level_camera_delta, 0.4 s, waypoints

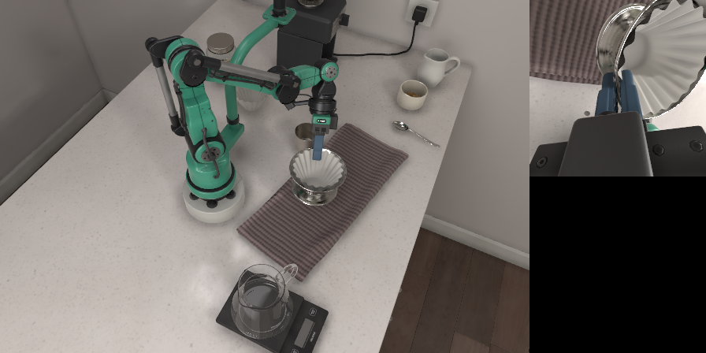R 112 698 583, -5 88 -48, -9 -48 -87, 4. Camera 841, 0 80 60, 100 0 0

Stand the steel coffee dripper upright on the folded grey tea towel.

R508564532500488500496
